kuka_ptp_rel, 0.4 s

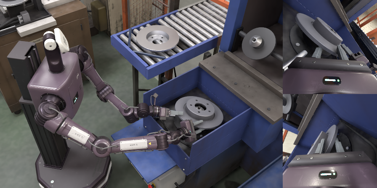R joints 62 11 -46 44 -28 6 -93, 818 8 820, 69 69 -23, 36 -60 -71, 33. L joints 27 -2 -43 86 59 -33 -141, 694 73 823, 96 24 -17, 29 -66 69, 48. Torso joints 530. Camera 691 -1074 2149, -13 68 -72, 98 18 0

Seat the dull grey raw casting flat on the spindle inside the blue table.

R: PTP_REL {A1 1.72, A2 -0.99, A3 -1.37, A4 -2.26, A5 -3.01, A6 -5.13, A7 2.85}
R: GRIP(30.9)
L: PTP_REL {A1 -0.99, A2 -2.55, A3 5.32, A4 0.95, A5 -3.75, A6 -8.08, A7 4.01}
L: GRIP(37.9)
